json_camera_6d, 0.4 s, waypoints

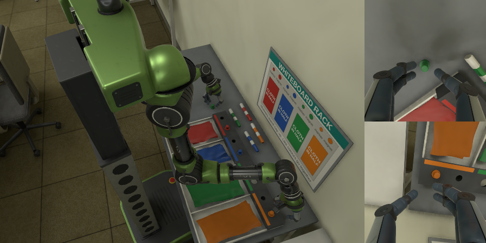R 415 365 1099, 5 62 78, -53 -65 55, 29, tips 0 -24 146, 12 23 147, -12 23 146. L 180 -108 1589, 6 62 78, 84 39 -37, 36, tips 0 27 145, 12 -25 147, -12 -26 146. Base. Camera 1227, -6 -62 -78
{"right": {"position": [0.415, 0.365, 1.099], "rotation": [-0.847, 0.445, -0.291, -0.529, -0.649, 0.547], "gripper": 0.029, "thumb": [0.000, -0.024, 0.146], "index": [0.012, 0.023, 0.147], "middle": [-0.012, 0.023, 0.146]}, "left": {"position": [0.180, -0.108, 1.589], "rotation": [0.540, -0.677, 0.500, 0.840, 0.394, -0.373], "gripper": 0.036, "thumb": [0.000, 0.027, 0.145], "index": [0.012, -0.025, 0.147], "middle": [-0.012, -0.026, 0.146]}, "base": [0.000, 0.000, 0.000]}

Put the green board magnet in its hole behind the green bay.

{"right": {"position": [0.414, 0.365, 1.099], "rotation": [-0.847, 0.445, -0.291, -0.529, -0.649, 0.547], "gripper": 0.029, "thumb": [0.000, -0.024, 0.146], "index": [0.012, 0.023, 0.147], "middle": [-0.012, 0.023, 0.147]}, "left": {"position": [0.181, -0.098, 1.603], "rotation": [0.539, -0.678, 0.499, 0.840, 0.393, -0.373], "gripper": 0.036, "thumb": [0.000, 0.028, 0.145], "index": [0.012, -0.026, 0.146], "middle": [-0.012, -0.027, 0.146]}, "base": [0.000, 0.000, 0.000]}
